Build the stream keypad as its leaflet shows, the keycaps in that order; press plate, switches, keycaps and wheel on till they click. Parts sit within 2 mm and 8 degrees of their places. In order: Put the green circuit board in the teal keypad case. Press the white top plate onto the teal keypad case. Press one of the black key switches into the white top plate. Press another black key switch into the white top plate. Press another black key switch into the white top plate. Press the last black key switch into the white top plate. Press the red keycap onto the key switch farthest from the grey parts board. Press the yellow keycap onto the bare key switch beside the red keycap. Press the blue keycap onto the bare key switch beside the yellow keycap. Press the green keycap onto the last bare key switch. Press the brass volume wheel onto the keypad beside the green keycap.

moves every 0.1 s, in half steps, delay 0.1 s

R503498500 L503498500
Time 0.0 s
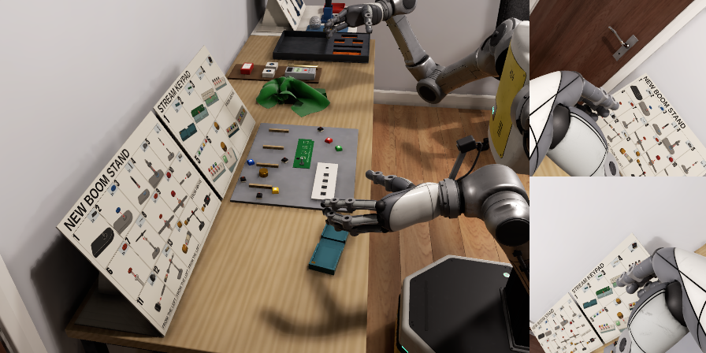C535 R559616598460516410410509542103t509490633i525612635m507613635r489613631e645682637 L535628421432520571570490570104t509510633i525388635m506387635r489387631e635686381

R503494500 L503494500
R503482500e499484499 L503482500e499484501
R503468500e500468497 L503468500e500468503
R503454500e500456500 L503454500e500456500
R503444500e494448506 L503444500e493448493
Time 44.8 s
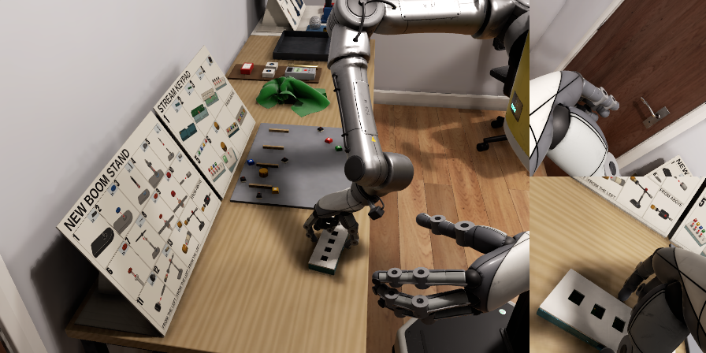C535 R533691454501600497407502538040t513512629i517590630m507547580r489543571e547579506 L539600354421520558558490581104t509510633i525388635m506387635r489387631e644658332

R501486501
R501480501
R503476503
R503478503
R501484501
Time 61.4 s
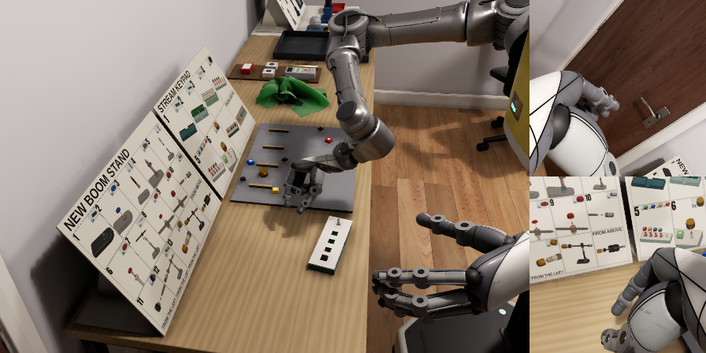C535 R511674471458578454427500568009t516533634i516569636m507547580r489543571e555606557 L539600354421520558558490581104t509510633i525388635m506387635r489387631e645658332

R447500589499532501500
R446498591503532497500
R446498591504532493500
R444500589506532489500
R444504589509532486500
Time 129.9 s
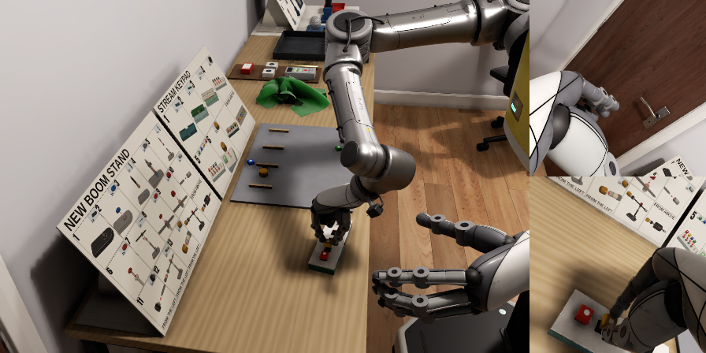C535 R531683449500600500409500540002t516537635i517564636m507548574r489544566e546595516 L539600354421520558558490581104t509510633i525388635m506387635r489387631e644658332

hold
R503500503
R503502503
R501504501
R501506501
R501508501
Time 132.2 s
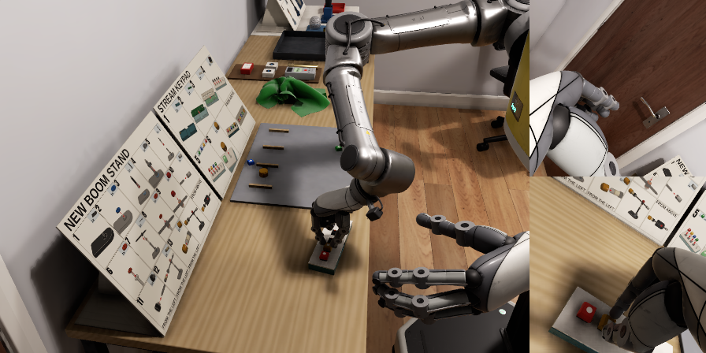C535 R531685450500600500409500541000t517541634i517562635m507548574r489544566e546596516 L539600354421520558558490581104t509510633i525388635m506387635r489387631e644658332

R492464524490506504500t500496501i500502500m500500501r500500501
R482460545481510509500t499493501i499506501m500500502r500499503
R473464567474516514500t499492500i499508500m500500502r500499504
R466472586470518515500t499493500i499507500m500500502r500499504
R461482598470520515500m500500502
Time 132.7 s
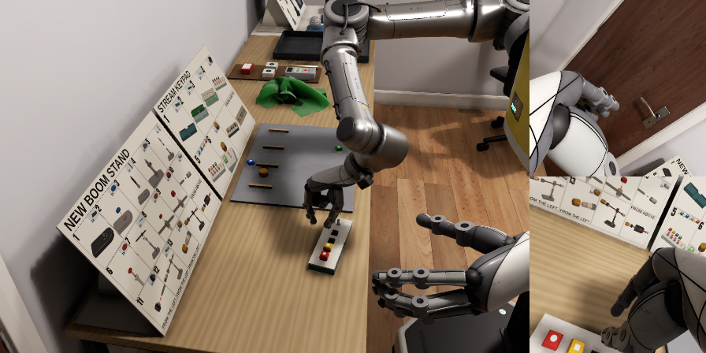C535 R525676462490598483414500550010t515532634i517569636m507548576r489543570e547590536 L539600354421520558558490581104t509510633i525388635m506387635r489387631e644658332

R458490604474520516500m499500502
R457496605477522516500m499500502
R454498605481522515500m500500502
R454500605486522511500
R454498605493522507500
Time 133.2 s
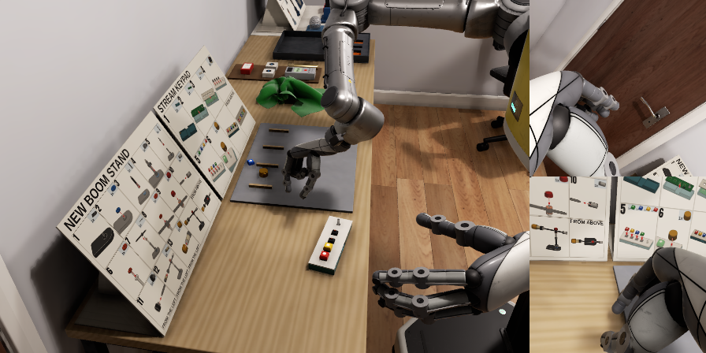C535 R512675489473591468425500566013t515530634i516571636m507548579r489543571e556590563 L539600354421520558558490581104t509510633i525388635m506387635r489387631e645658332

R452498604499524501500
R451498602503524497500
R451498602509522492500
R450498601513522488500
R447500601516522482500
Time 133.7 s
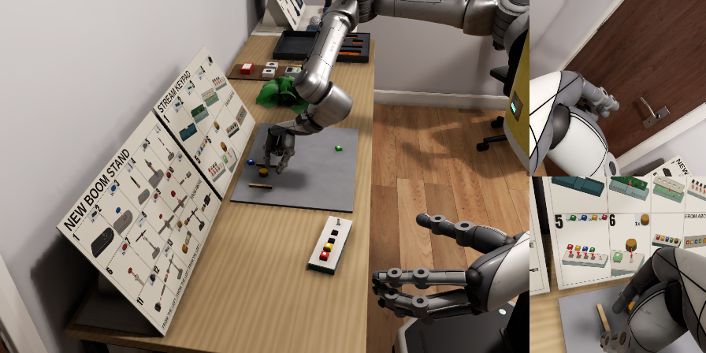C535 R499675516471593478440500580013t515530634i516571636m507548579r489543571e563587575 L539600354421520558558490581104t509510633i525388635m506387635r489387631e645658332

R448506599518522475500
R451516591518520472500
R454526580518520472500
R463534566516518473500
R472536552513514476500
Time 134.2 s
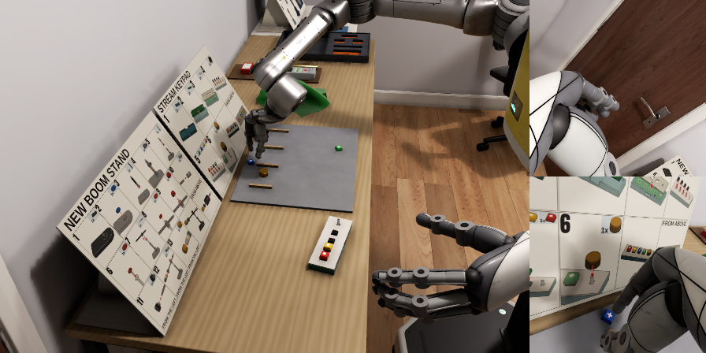C535 R487681539493600496456501590013t515530634i516571636m507548579r489543571e560589570 L539600354421520558557490581104t509510633i525388635m506387635r489387631e645658332

R485532531509508486500
R495524515506504494500
R500514506
hold
hold
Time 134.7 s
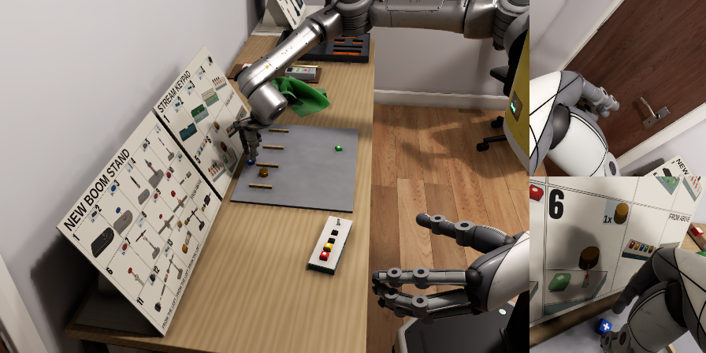C535 R485686544500600500459500591013t515530634i516571636m507548579r489543571e557594566 L539600354421520558558490581104t509510633i525388635m506387635r489387631e645658332

hold
R503506506
R504512507
R503518506
R503520503
R501516501
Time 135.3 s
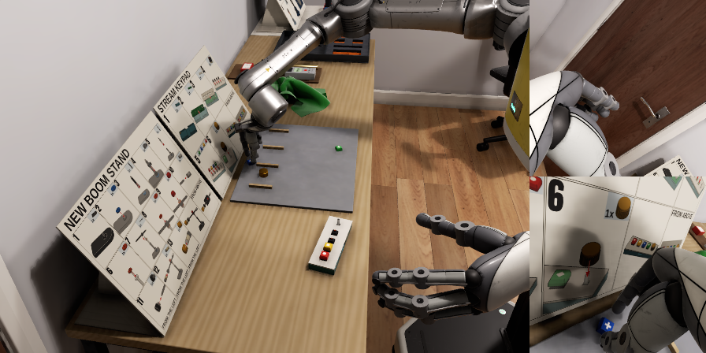C535 R485689544500600500459500591013t515530634i516571636m507548579r489543571e557596565 L539600354421520558558490581104t509510633i525388635m506387635r489387631e645658332

R503510500
hold
hold
Rt500501500i500497500
Rt501505500i501494500
hold
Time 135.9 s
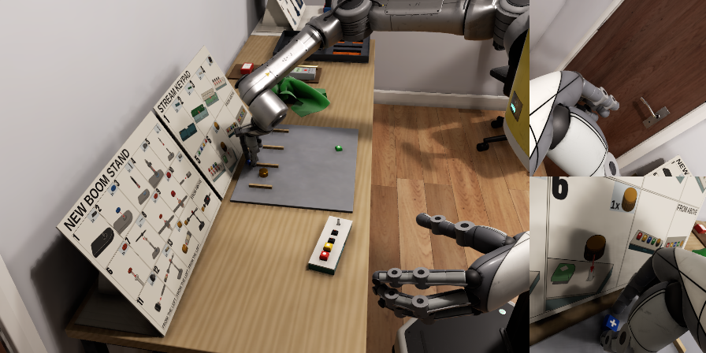C535 R485691544500600501459499591010t516532634i516570636m507548579r489543571e557597565 L539600354421520558558490581104t509510633i525388635m506387635r489387631e645658332

Rt501504500i501493499
Rt500504500i500493499m500499501
Ri500494500
Rt500503499i500496499m499500500
Rt500504498i501496498m500500497r500501498
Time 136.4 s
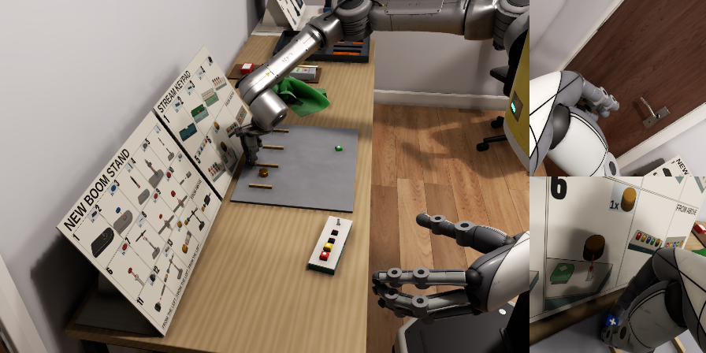C535 R486691544500600501459499591003t516536635i517565636m507547580r489543571e557597565 L539600354421520558558490581104t509510633i525388635m506387635r489387631e645658332

Rt500504498r500500497
Rt500504499m500500496r500500497
R501498501t500504499m500500497r500500497
R501496501
R501488501t500504499m500500498r500501498
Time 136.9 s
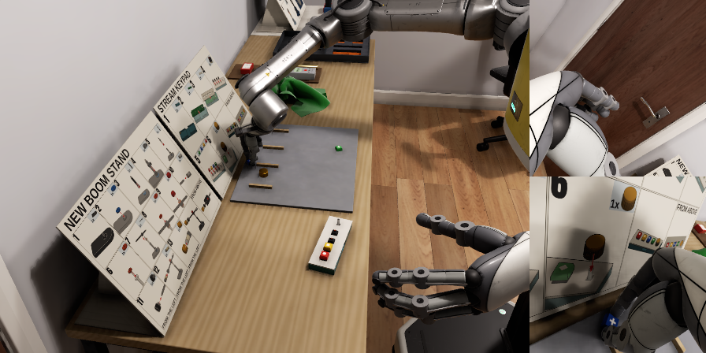C535 R486691544500600500459500591003t516536634i517565635m507547576r489544566e557597565 L539600354421520558558490581104t509510633i525388635m506387635r489387631e645658332

R503480500
R503476500
R501474501
R500478503
R501484501
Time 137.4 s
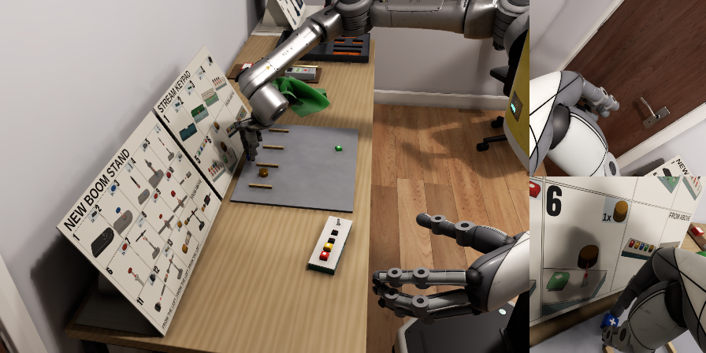C535 R486686544500600500459500591003t516536634i517565635m507547574r489544565e558594566 L539600354421520558558490581104t509510633i525388635m506387635r489387631e645658332

hold
hold
hold
R504492499499498501500
R510484493497496506500
R515476483494494511500
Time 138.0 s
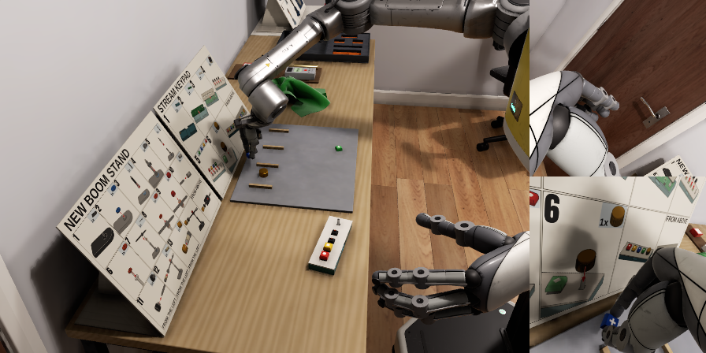C535 R486684544499600500458500591003t516536634i517565635m507547574r489544565e558592568 L539600354421520558558490581104t509510633i525388635m506387635r489387631e645658332

R522472474491492517500
R529468461487488521500
R536468451485486525500
R544472439484484527500
R548480429482482528500
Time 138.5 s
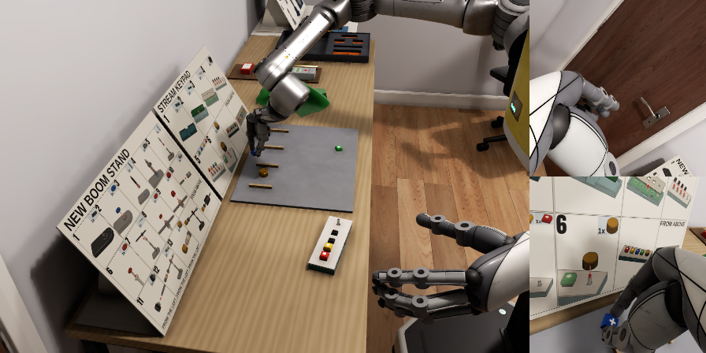C535 R492677533481598489450500586003t516536634i517565635m507547574r489544565e563586576 L539600354421520558558490581104t509510633i525388635m506387635r489387631e645658332

R553490422482480525500
R556496416483480522500
R556498411484478518500
R557500407487478512500
R556500408493478507500
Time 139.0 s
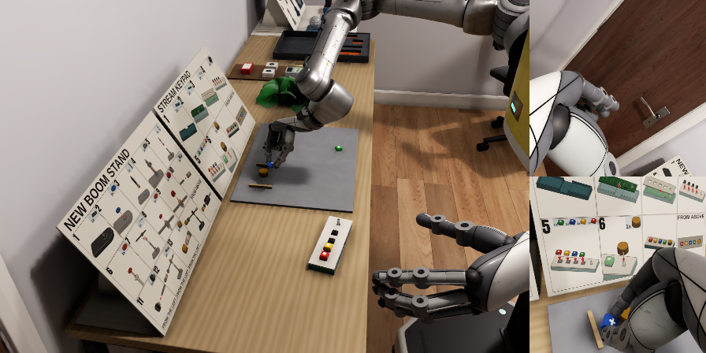C535 R504674510466589471434500576003t516536634i517565635m507547574r489544565e563589576 L539600354421520558558490581104t509510633i525388635m506387635r489387631e645658332

R554500406499478501500
R553500405506478494500
R552498404510478490500
R552498404517476486500
R550500408523478484500
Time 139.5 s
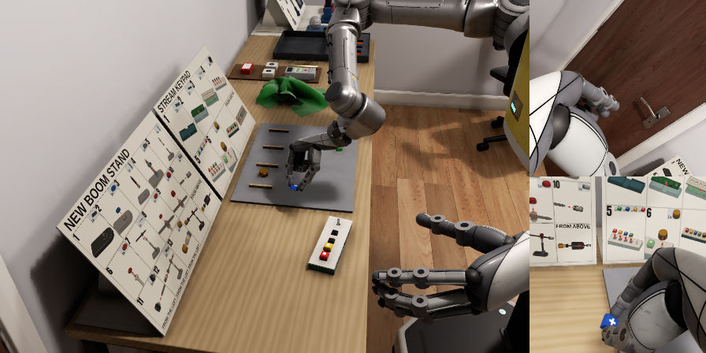C535 R517674487473590467422499563003t516536634i517565635m507547574r489544565e557591564 L539600354421520558558490581104t509510633i525388635m506387635r489387631e645658332

R546502412526480484500
R543508418527482482500
R540514426529482484500
R534518434527484485500
R530520447524486488500
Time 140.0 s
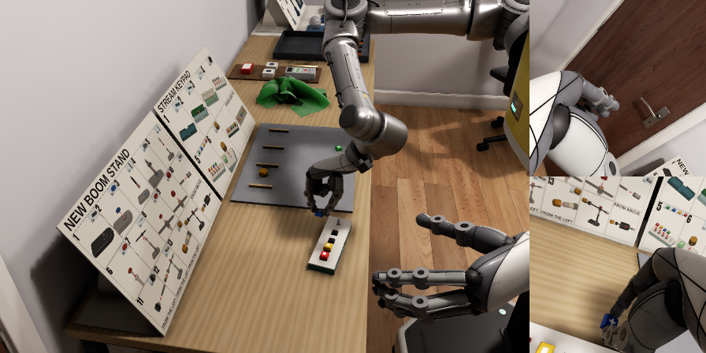C535 R530677463493599489411499546003t516536634i517564635m507547574r489544565e547591532 L539600354421520558557490581104t509510633i525388635m506387635r489387631e644658332

R521522461519490491500
R513522479511494495500
R507520493
R503512500
R501504501
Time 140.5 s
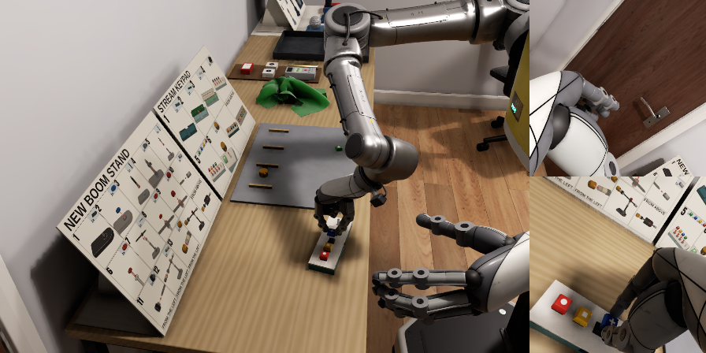C535 R534683456500600501409499540003t516536634i517564635m507547574r489544565e546594522 L539600354421520558558490581104t509510633i525388635m506387635r489387631e644658332

hold
hold
R503502500
R503504500
R501506501
R501506501
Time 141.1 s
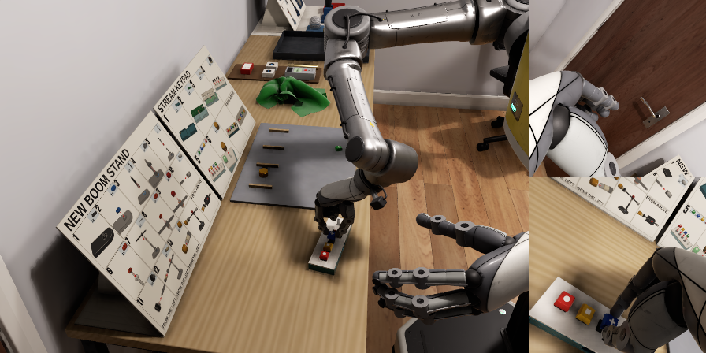C535 R534684456500600500409500540003t516536634i517564635m507547574r489544565e546595522 L539600354421520558558490581104t509510633i525388635m506387635r489387631e644658332

R501506501
R501506501
R501508501
R501508501
R501506501
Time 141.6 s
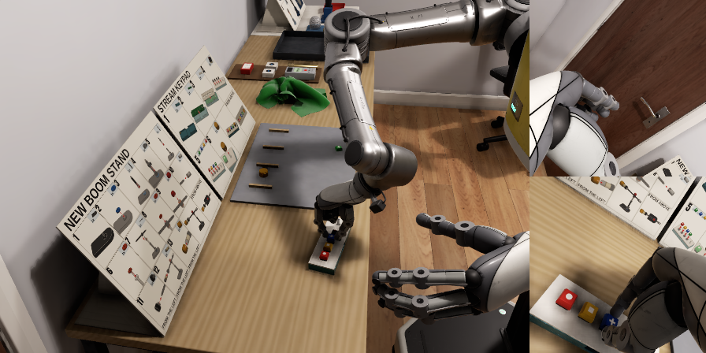C535 R533687456499600500409499540003t516536634i517564635m507547574r489544565e546596521 L539600354421520558558490581104t509510633i525388635m506387635r489387631e644658332

R503506503
hold
hold
R501500501
R503496500
R503494500
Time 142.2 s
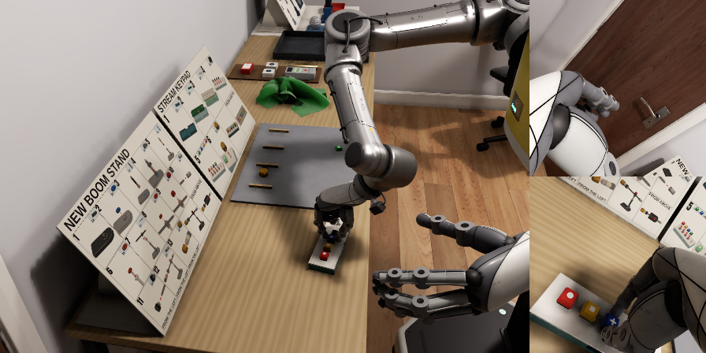C535 R533687456499600500409499540003t516536634i517564635m507547574r489544565e546596521 L539600354421520558558490581104t509510633i525388635m506387635r489387631e644658332

R501494501
R501494501
hold
hold
Rt499504499i500498500m500500499
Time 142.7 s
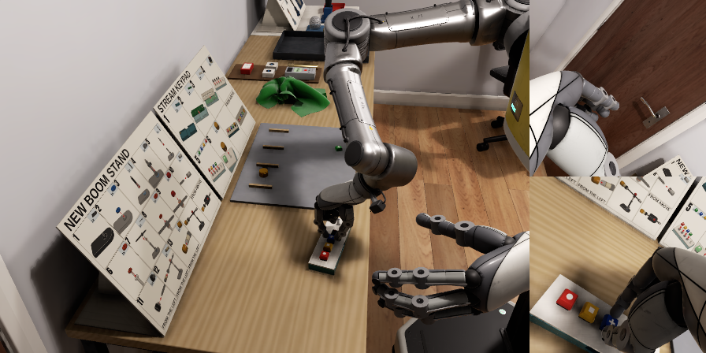C535 R533686456499600500409499540002t516537634i517564635m507547574r489544565e546596521 L539600354421520558558490581104t509510633i525388635m506387635r489387631e644658332

R503496503t500503499
R503486503t500501500i500499500m500499500
R503474506499502501500t500499500i500500499m500500501
R505466520493506504500t500497501i500502500r500500501
R509462541484512507500t499494500i499507500m500500502r500499503
R513466563477518511500t499494500m500499503r500499504
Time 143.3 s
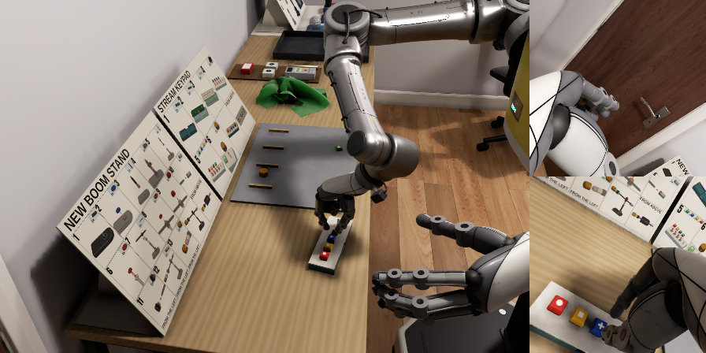C535 R534681458497600497410499543003t516536634i517565635m507547575r489544566e546593524 L539600354421520558558490581104t509510633i525388635m506387635r489387631e644658332

R515472580474522514500i499505500m500499504r500499504
R519480590474522514500m500500502
R520486594476524515500m500500502r500500502
R522494601478526515500m500501502
R522496607481528515500
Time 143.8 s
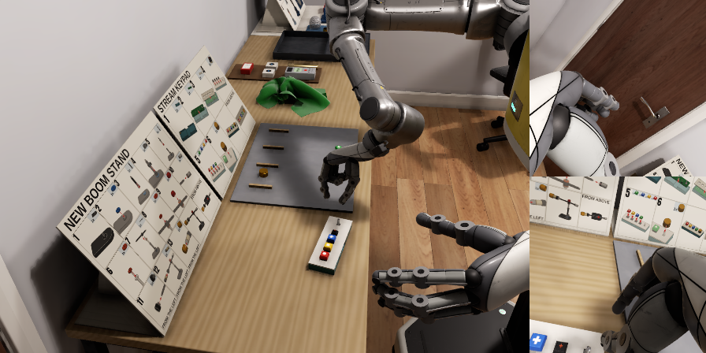C535 R538675482480595475422500562011t515531634i516571635m507547579r489543571e552591553 L539600354421520558558490581104t509510633i525388635m506387635r489387631e644658332

R523500608486530514500
R522500609490530512500
R522500609494530508500
R522500609499530501500
R520500608504530496500
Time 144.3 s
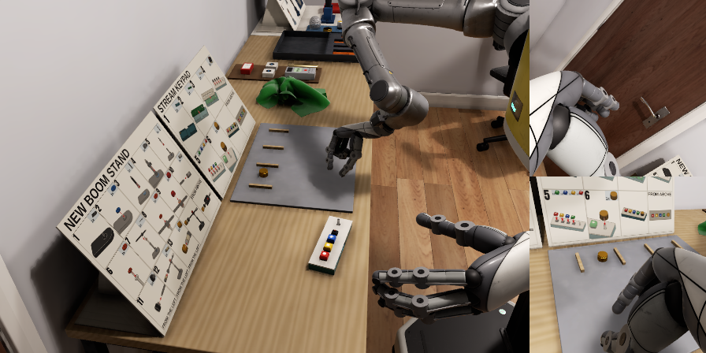C535 R543675510465590474441500581012t515531634i516571635m507547580r489543571e564592577 L539600354421520558558490581104t509510633i525388635m506387635r489387631e645658332

R517498608507530490500
R517500605510528485500
R516502604510528479500
R515506597512528475500
R513510592511526473500
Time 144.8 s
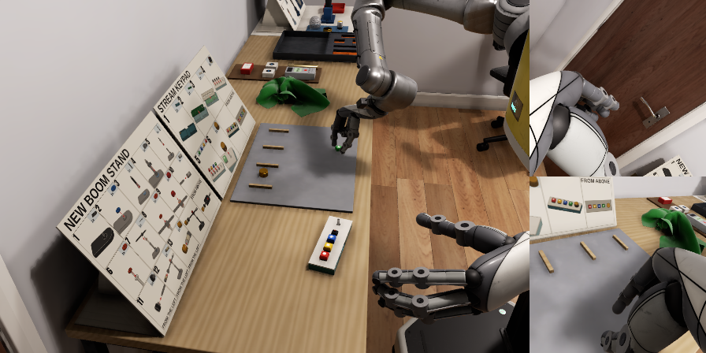C535 R548675536472595488461500592012t515531634i516571635m507547580r489543571e575587590 L539600354421520558558490581104t509510633i525388635m506387635r489387631e645658332

R511520584511524471500
R510530577511522471500
R507534562508520473500
R505534548505516479500
R504528530503510486500
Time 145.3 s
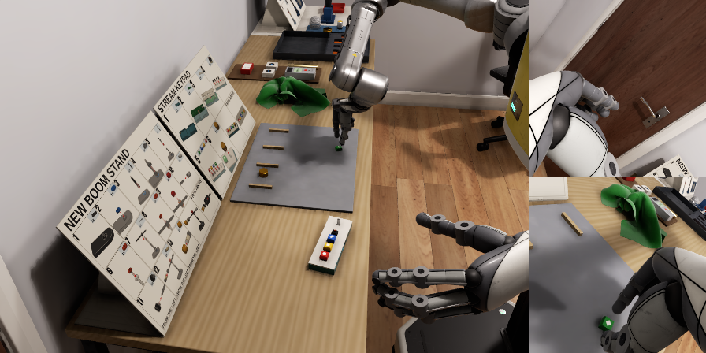C535 R551683556497600499482500598012t515531634i516571635m507547580r489543571e584586597 L539600354421520558558490581104t509510633i525388635m506387635r489387631e644658332

R504522513502504493500e489510491
R501512504
R500506500
R503502500500500500500
hold
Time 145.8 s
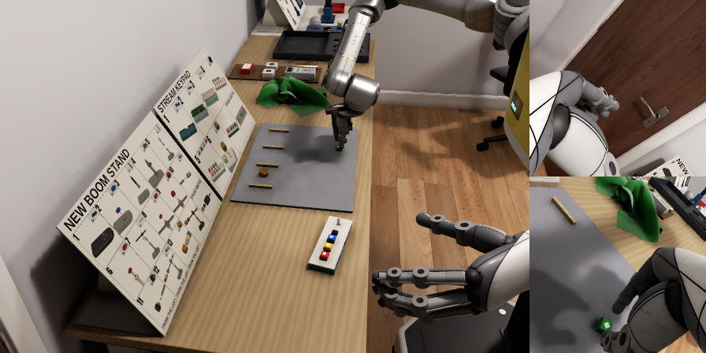C535 R552687558500600500484500599012t515531634i516571635m507547580r489543571e583587596 L539600354421520558558490581104t509510633i525388635m506387635r489387631e645658333

R501498501
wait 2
R501504504
R503510506
R503516506
R503518503
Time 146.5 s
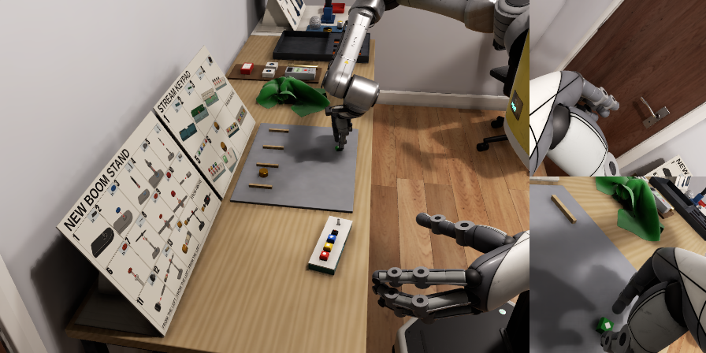C535 R551688559500600500484500599012t515531634i516571635m507547580r489543571e583587596 L539600354421520558558490581104t509510633i525388635m506387635r489387631e645658332

R503516503
R501510501
hold
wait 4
R501500499
hold
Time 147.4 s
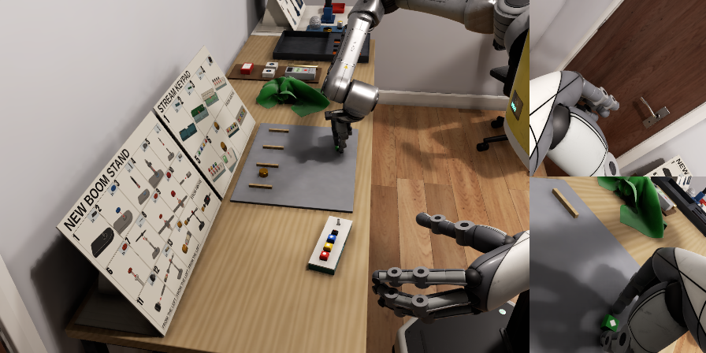C535 R551691559500600500484500599012t515531634i516571635m507547580r489543571e582590596 L539600354421520558558490581104t509510633i525388635m506387635r489387631e645658332

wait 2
Rt500502500i500497500
Rt500504500i500496500
hold
Rt501503500i501495500
Rt501503500i501495500
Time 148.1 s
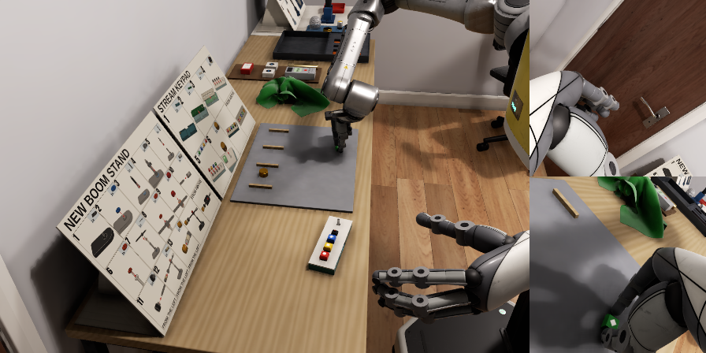C535 R551691559500600500484500599007t516535634i516568636m507547580r489543571e582590596 L539600354421520558558490581104t509510633i525388635m506387635r489387631e645658333

Ri501495500
Rt500503501i500494500
Rt500499500i500497499
Rt500503499i501495498m500500498r500500498
Rm500500496r500500497
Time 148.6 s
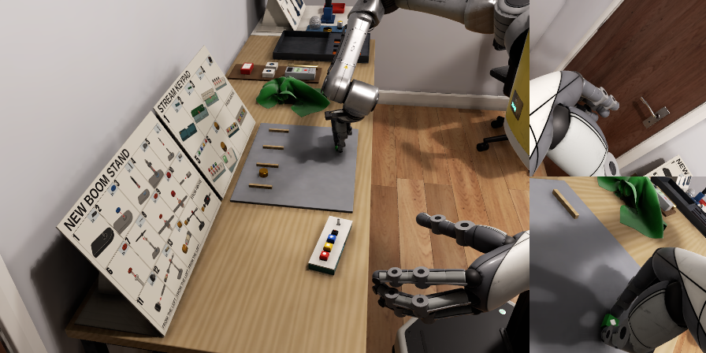C535 R551691559500600500484500599004t516535635i517565636m507547580r489543571e582590596 L539600354421520558558490581104t509510633i525388635m506387635r489387631e645658333

Rt501507499i501494499r500500497
Rm500500497r500500497
Rt500505499m500500497r500501498
Rr500501498
hold
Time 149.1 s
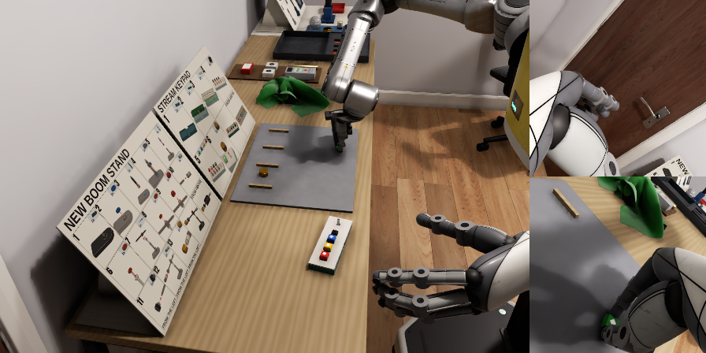C535 R551691559500600500484500599003t516536634i517564636m507548574r489544566e582590596 L539600354421520558558490581104t509510633i525388635m506387635r489387631e645658332

hold
R503500500
R503496500
R501490501
R501482501
R501476501
R501476501
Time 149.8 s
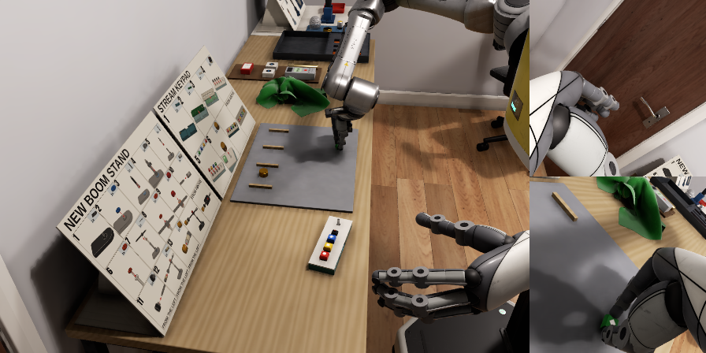C535 R551688559500600500484500599003t516536634i517564636m507548574r489544566e583588596 L539600354421520558558490581104t509510633i525388635m506387635r489387631e645658332

R501480501
R503484500
hold
hold
hold
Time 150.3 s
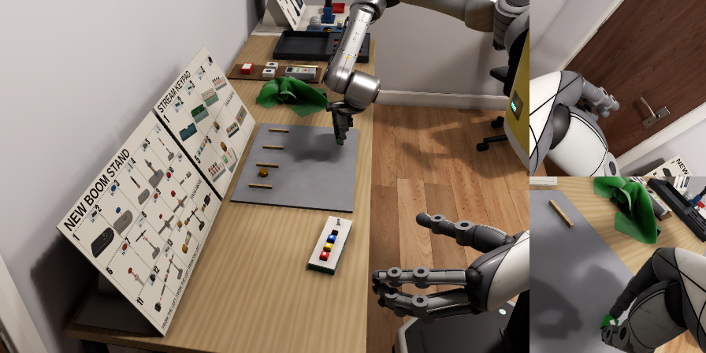C535 R552685559500600500484500599003t516536634i517564636m507548574r489544566e584586597 L539600354421520558558490581104t509510633i525388635m506387635r489387631e645658332

R500492497500498503500
R500486489500496506500
R499478479498492513500
R501474469497488517500
R500470456494484522500
R498470443492482527500
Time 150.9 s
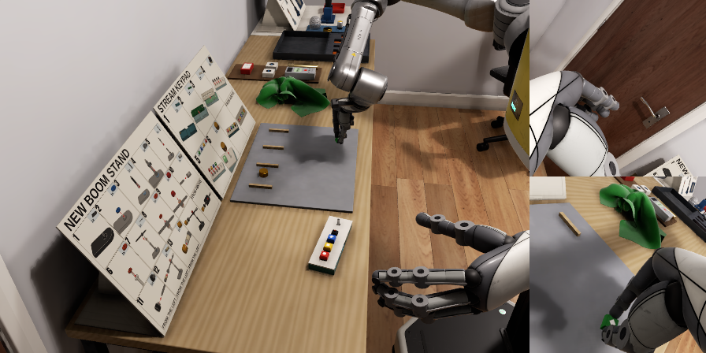C535 R551681555492600498478500598003t516536634i517564636m507548574r489544566e584584597 L539600354421520558558490581104t509510633i525388635m506387635r489387631e645658332

R496474429489478529500
R495482422489476529500
R493488415488474528500
R491494409488472525500e456526462
R488498401488470522500e450528451
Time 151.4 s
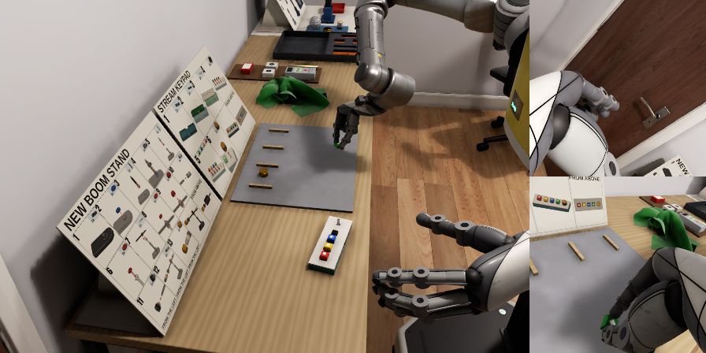C535 R547675533467593484457500590003t516536634i517564636m507548574r489544566e575588590 L539600354421520558558490581104t509510633i525388635m506387635r489387631e645658332

R487500396490470515500e450530442
R485500392494468508500e446520435
R484498391499468501500
R484498391503468494500
R484498391509468489500
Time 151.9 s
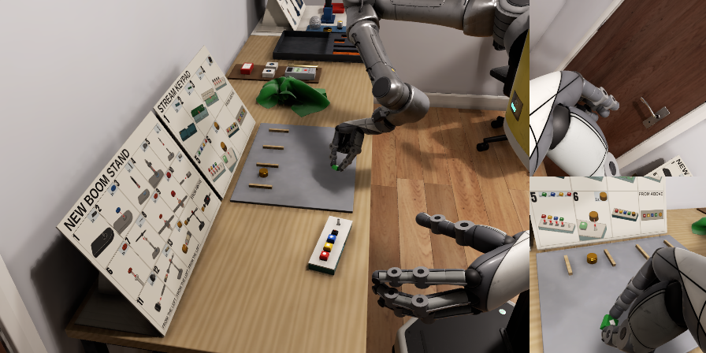C535 R543675507465589471436499577003t516536634i517564636m507548574r489544566e564592576 L539600354421520558557490581104t509510633i525388635m506387635r489387631e645657332

R481496396514470486500
R482500401519472485500
R485502406523472484500t501506499i500496499r500500499
R486504413524474482500
R486510422526478484500
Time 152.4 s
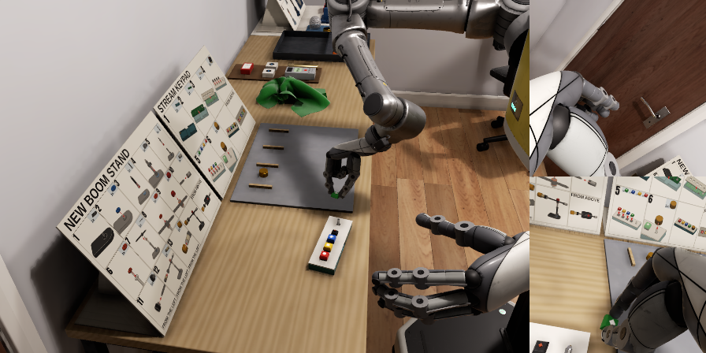C535 R538676478486597480416499555003t516537635i517564636m507548574r489544565e550590546 L539600354421520558557490581104t509510633i525388635m506387635r489387631e645658332

R489518430524480485500
R491522442521482488500
R494520456517484492500
R498520474510490496500
R500520492504496499500
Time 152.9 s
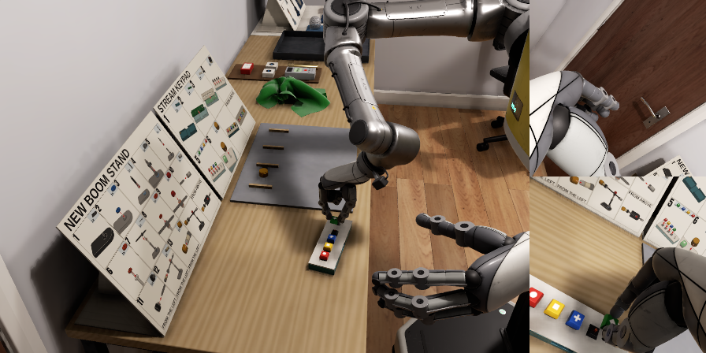C535 R536681463500600499409500541002t516537635i517564636m507548574r489544565e546591528 L539600354421520558557490581104t509510633i525388635m506387635r489387631e645657332

R501514501
hold
hold
R503498500
hold
hold
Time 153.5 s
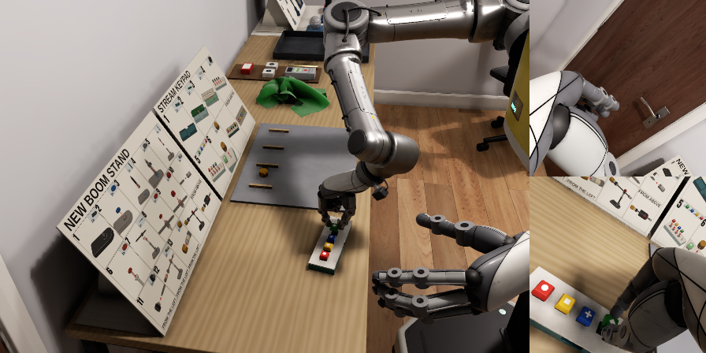C535 R536684462500600500408500540002t516537635i517564636m507548574r489544565e546592527 L539600354421520558558490581104t509510633i525388635m506387635r489387631e645658332

R503500503500498500500
hold
R503504503500498500500
R501506501
R501508501
